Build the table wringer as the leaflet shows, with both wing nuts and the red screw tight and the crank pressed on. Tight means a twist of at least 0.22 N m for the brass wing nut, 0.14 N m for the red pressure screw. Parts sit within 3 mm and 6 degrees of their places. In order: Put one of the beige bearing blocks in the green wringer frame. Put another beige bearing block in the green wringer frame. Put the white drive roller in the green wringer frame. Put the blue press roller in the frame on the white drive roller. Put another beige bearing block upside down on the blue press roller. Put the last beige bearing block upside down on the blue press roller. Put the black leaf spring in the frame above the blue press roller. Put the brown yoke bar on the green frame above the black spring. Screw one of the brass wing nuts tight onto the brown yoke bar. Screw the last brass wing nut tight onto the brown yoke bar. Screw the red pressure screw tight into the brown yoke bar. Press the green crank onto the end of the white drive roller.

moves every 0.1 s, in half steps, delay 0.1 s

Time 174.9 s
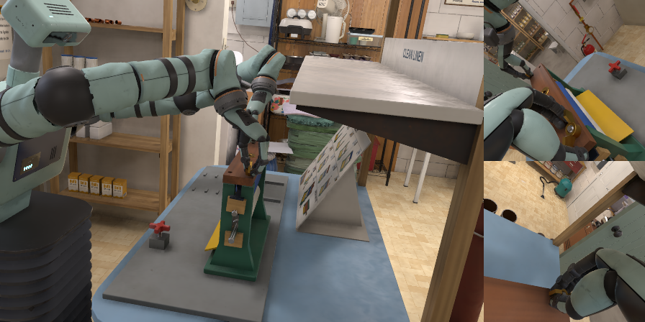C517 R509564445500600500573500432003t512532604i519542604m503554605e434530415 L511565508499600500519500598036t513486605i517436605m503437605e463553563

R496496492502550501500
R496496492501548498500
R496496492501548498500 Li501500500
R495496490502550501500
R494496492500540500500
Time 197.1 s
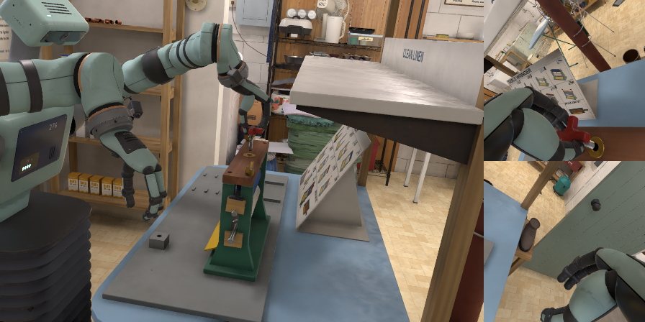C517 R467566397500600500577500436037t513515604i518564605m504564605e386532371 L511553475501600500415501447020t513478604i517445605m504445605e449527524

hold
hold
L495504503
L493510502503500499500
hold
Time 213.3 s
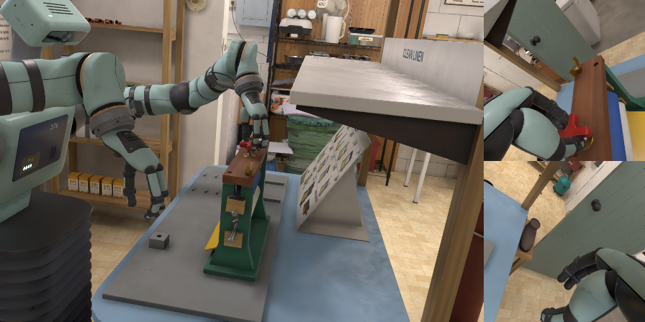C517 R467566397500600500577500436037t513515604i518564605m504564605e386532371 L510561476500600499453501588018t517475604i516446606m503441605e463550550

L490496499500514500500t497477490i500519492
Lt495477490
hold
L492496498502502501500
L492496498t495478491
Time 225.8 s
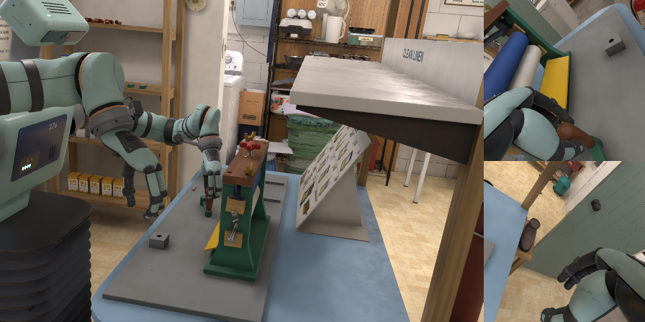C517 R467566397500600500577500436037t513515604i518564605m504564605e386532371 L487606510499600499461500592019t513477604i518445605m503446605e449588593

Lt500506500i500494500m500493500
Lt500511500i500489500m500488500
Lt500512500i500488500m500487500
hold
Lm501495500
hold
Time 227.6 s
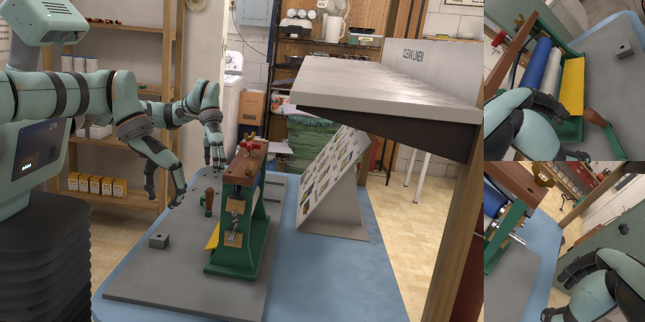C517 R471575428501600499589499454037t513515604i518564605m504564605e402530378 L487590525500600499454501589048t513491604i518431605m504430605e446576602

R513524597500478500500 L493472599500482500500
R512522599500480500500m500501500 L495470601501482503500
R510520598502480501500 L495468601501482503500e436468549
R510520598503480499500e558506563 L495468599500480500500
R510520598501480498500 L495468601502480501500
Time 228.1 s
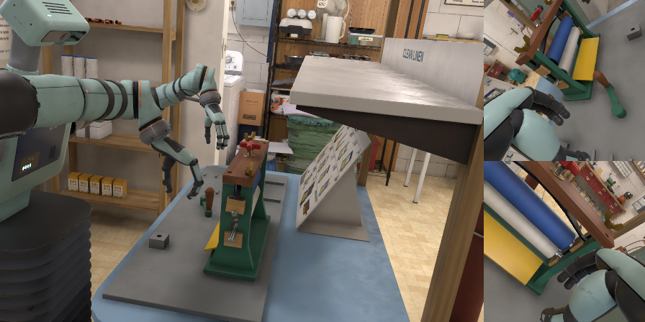C517 R475583456500600499596500473037t513515604i518564605m504565605e420531393 L486582552500600498439501579048t513491604i518431605m504430605e428567619

R509516595501480498500 L495468601502482501500
R509512595503478499500 L493468599502482501500e447480521
R511510596503478499500 L491470592502482501500
R510510598503480499500 L494474578502484501500
R512512600501480498500 L497482562502488501500
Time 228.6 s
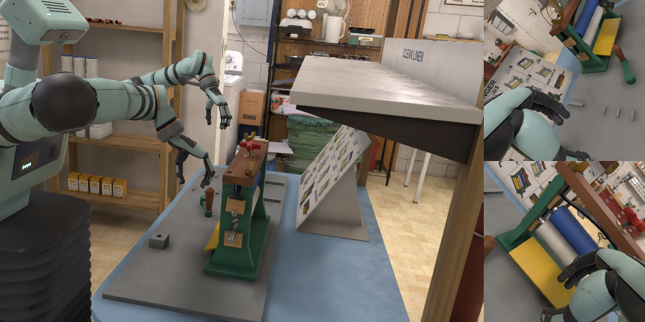C517 R479587483500600499600500492037t513515604i518564605m504565605e434533412 L485574579500600498426501567048t513491604i518431605m504430605e411560627

R512510599501478498500 L497490535
R512510599503478499500t500499500i500501500 L496496511
R514514599503480499500
R514520595503480499500
R509542576503482499500t500499500
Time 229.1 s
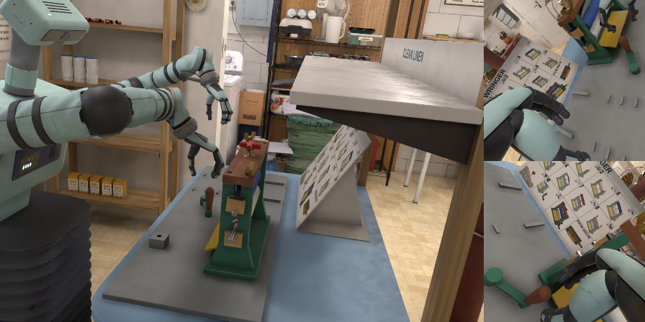C517 R483592512500600499599501512038t513514604i518565605m504565605e441539435 L486572585500600499424501565048t513491604i518431605m504430605e409561628

R505564556501486496500i500501500m500501500
R502566532501492496500
R500556513
R497532501
hold
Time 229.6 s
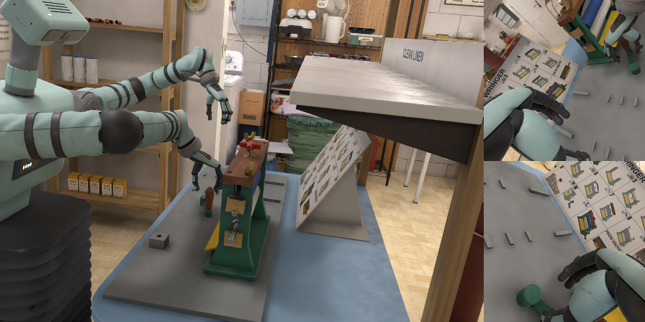C517 R484608524500600499598500520040t513513604i518566605m504566605e444552447 L486572585500600499424500565048t513491604i518431605m504430605e409561628

hold
R499496497
hold
hold
R499496496 L497496497
R498496493 L496496494
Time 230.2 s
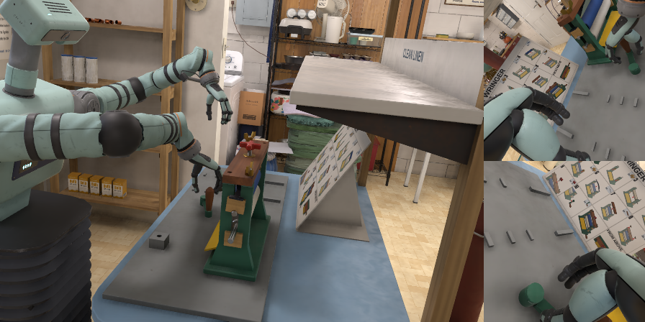C517 R484609524501600500598499520040t513513604i518566605m504566605e444553447 L486572585500600499424500565048t513491604i518431605m504430605e409561628

hold
hold
hold
R498516499500498500500
R498534499502498501500 L496496499
R496534499
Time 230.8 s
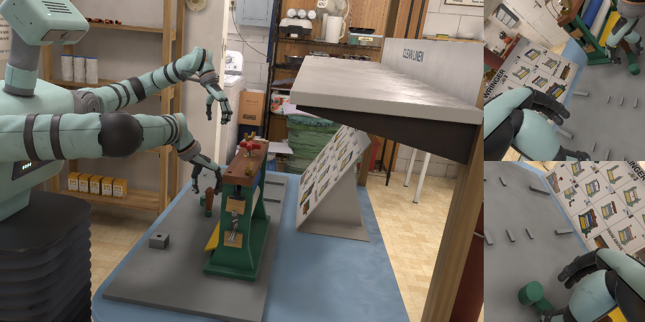C517 R484610523501600500598499521040t513513604i518566605m504566605e444554446 L485572585500600499424501565048t513491604i518431605m504430605e409560628

R496528499
R496522499
R496516499
R496508499
hold
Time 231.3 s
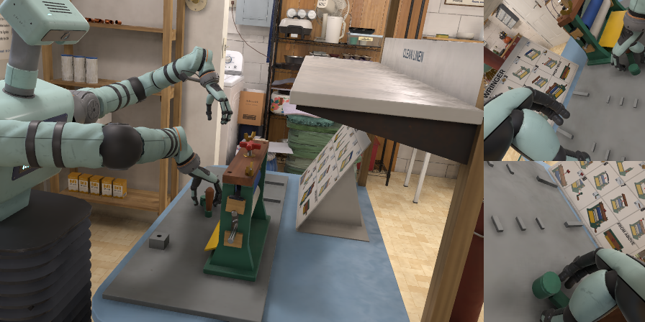C517 R484619523500600500598499521040t513513604i518566605m504566605e444559447 L485572585500600499424501565048t513491604i518431605m504430605e409560628

hold
Rt500503500i500497500m500497500
Rt500505500i500495500m500495500
Rt500505500
Rt500505500i500495500m500495500
Rt500504500i500496500m500495500
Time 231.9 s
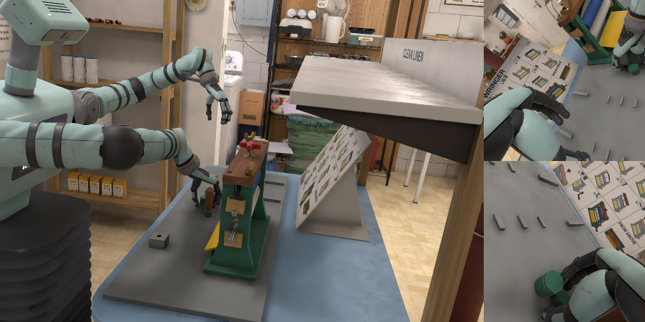C517 R484619523500600500598499521032t513517605i518561605m504562605e444560447 L485572585500600499424501565048t513491604i518431605m504430605e409560628

Rt500504500i500496500m500495500
Rt500504500i500496500m500495500
Rt500504500i500496500m500495500
Rt500504500i500496500m500495500
Rt500504500i500495500m500495500
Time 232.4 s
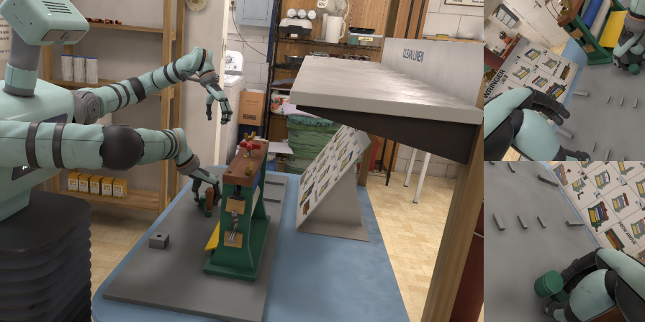C517 R484619523500600500598499521020t513523605i518555605m504554605e444560447 L485572585500600499424501565048t513491604i518431605m504430605e409560628

Rt500505500i500495500m500495500
Rt500501500i500495500m500500499
Rt500506498i500497499m500498499
Rt501518494i499490496m500494497
Rt503529487i499484492m500490495
Rt504531485i499481491m500488495
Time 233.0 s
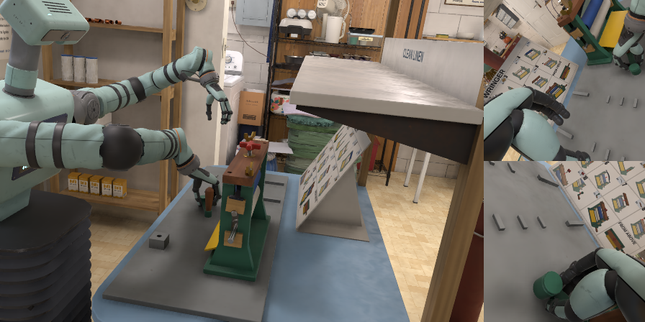C517 R484619523500600500598499521013t513526605i518551605m504551605e444560447 L485572585500600499424501565048t513491604i518431605m504430605e409560628

hold
hold
R499490496510498503500i504480491m502491496 L496496499
R500482494522498505500t501529486
R500478487530500505500
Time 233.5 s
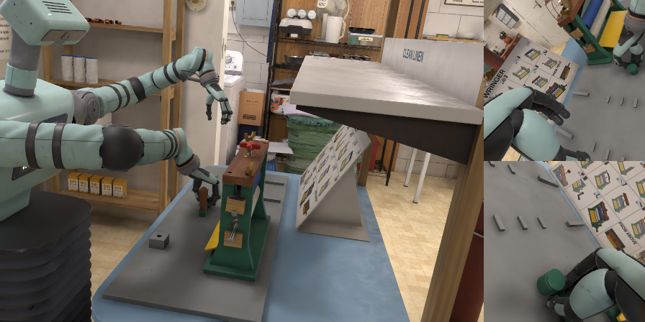C517 R484619523499600503598500522009t515528604i513550605m502548604e444560445 L485572585500600499424501565048t513491604i518431605m504430605e409560628

R500478485535500509500
R502478486537500510500t499529485
R503478484535500507500
R501480484535500507500
R499482483535500509500
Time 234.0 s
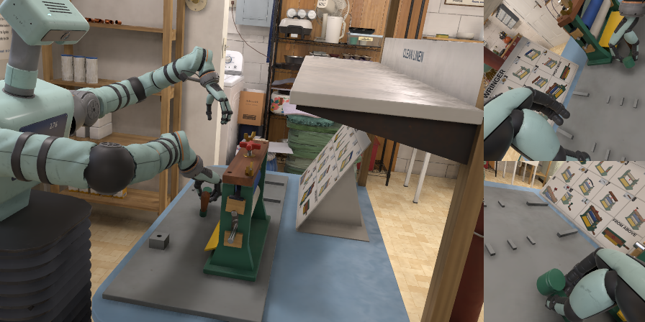C517 R485613521493594534598500522009t515528604i513550605m504549605e444566429 L485572585500600499424501565048t513491604i518431605m504430605e409561628

R500484481535500509500t498529486i503479490
R502484480537500508500
R505484478537500508500
R505486478535500509500i500480491m500489495
R503482478535500509500
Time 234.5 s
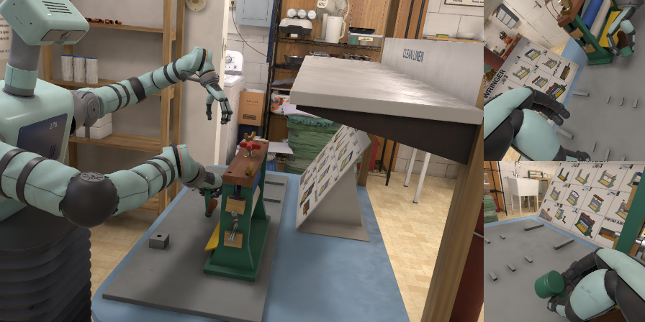C517 R486609517486576564598500522010t511528604i518550605m504551606e439576416 L485572585500600499424501565048t513491604i518431605m504430605e409561628

R503476478535500507500
R501462477535500507500e487510468
R496446480531500508500
R482434484520500504500t506529487m500487494
R464424486510502501500
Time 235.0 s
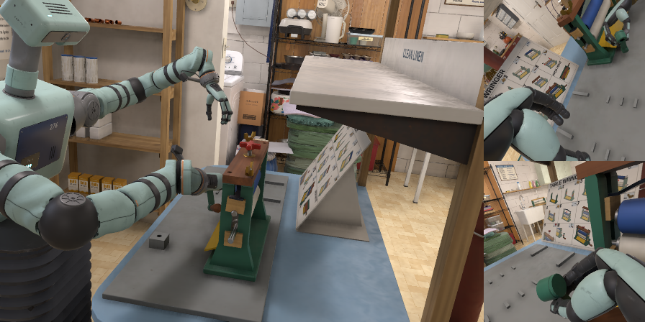C517 R487602512481552583598500522010t508528604i515550605m504552606e435580406 L485572585500600499424501565048t513491604i518431605m504430605e409561628

R452416480506504502500
R446416466506504502500
R450436440508506501500
R456460416512510502500t507530486
R466480403514512502500
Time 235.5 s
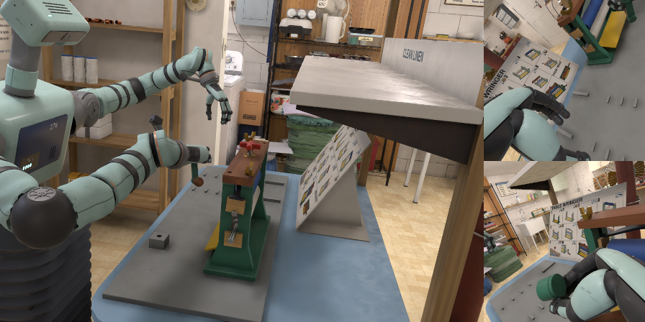C517 R475580503485543589599500517010t509527604i514549604m502551606e429574394 L485572585500600499424501565048t513491604i518431605m504430605e409561628

R476494398514512502500
R484502398514512502500
R491504398515512500500
R500502397515512500500e417458446
R507502395512512502500e424444456
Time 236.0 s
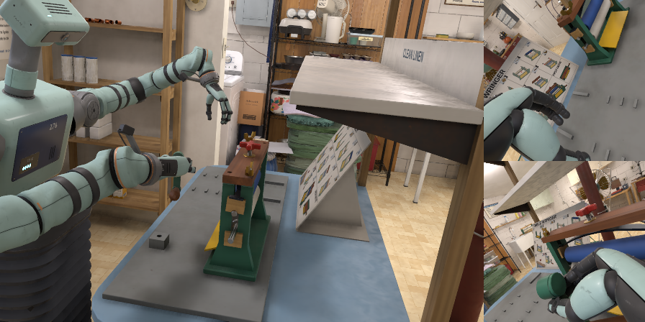C517 R470578476496530595600500504010t511527604i514549604m502550605e406574374 L485572585500600499424501565048t513491604i518431605m504430605e409561628

R519502403512512502500e442484473
R527502416511512499500
R531502417511510499500
R531502409513510500500
R535508406513512500500
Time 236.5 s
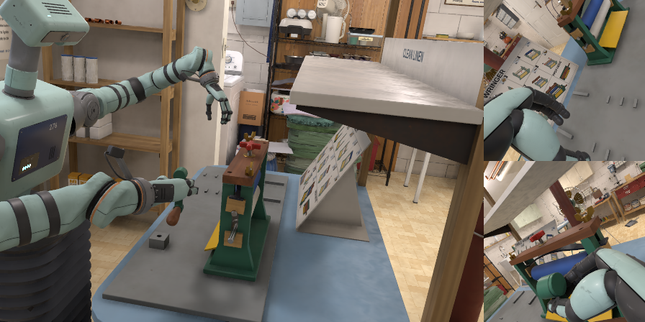C517 R476578450506520598600500494010t511527604i514549604m502550605e390575367 L485572585500600499424501565048t513491604i518431605m504430605e409561628

R541518412511512499500
R549540426509510499500
R553562446507508498500
R554574463504506499500
R549578478
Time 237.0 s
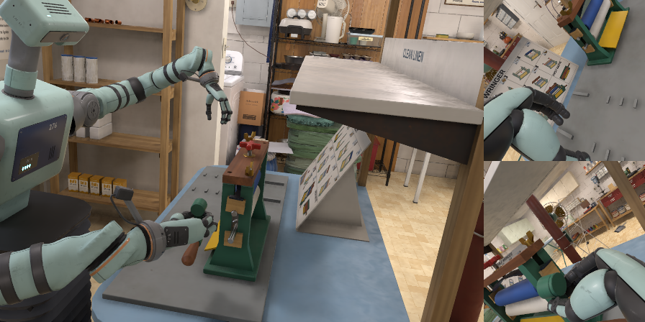C517 R488587428515510598599500484010t511527604i514549604m502550605e388596372 L485572585500600499424501565048t513491604i518431605m504430605e409561628

R547566492502502501500
R546546502
R534528507t503530485m501490495
R515510505
hold
